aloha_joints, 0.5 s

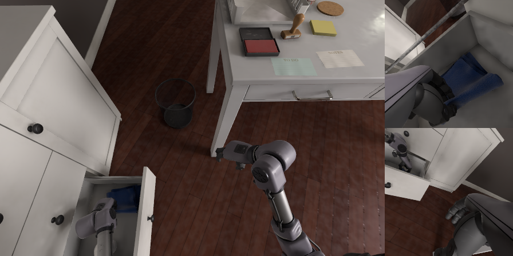R joints -11 10 139 30 -94 -24, 355 -222 487, 0 0 -100, 76 64 0, 60, tips 15 9 125, 24 84 125, 5 84 125, -11 40 66, -27 37 60. L joints -1 9 70 14 -46 -20, 390 343 176, -21 12 -97, -95 22 23, 7, tips 16 -37 123, 22 -59 124, 5 -59 124, -12 -43 56, -28 -40 51. Torso joints 51. Base. Head -20 62. Camera 220 -22 1145, 44 -16 -88, -34 -94 0
[-0.021, 0.151, 1.225, 0.242, -0.798, -0.353, 0.07, 0.016, -0.037, 0.123, 0.022, -0.059, 0.124, 0.005, -0.059, 0.124, -0.012, -0.043, 0.056, -0.028, -0.040, 0.051, -0.197, 0.166, 2.432, 0.522, -1.649, -0.423, 0.63, 0.015, 0.009, 0.125, 0.024, 0.084, 0.125, 0.005, 0.084, 0.125, -0.011, 0.040, 0.066, -0.027, 0.037, 0.060, 0.051, 0.000, 0.000, 0.000, -0.348, 1.083]

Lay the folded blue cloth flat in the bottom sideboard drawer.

[0.063, 0.045, 1.307, -0.118, -1.143, -0.221, 0.00, 0.017, -0.046, 0.120, 0.022, -0.056, 0.124, 0.005, -0.055, 0.122, -0.012, -0.043, 0.056, -0.027, -0.040, 0.051, -0.196, 0.167, 2.432, 0.522, -1.648, -0.423, 0.63, 0.016, 0.009, 0.125, 0.024, 0.085, 0.125, 0.005, 0.085, 0.124, -0.011, 0.040, 0.067, -0.027, 0.037, 0.060, 0.051, 0.000, 0.000, 0.000, -0.350, 1.082]
